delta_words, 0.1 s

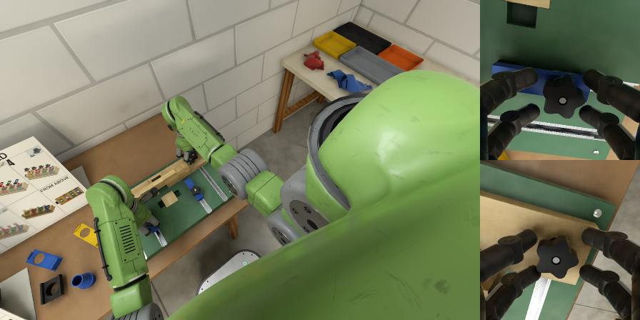R -191 737 455, 0 100 0, 56 0 83, 37, tips 19 -27 147, 18 26 146, -18 26 146, -18 -26 146. L -318 737 183, 0 100 0, 72 0 -69, 37, tips 19 27 146, 18 -27 146, -18 -26 147, -18 26 146. Base. Camera 818, 0 86 50, 100 0 0

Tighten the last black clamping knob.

R right 0 tipaway 0 close 1t500501500i500499500m500499500r500501500 L right 0 tipaway 0 close 1t500499501i500500500m500502500r500499501 B500500500
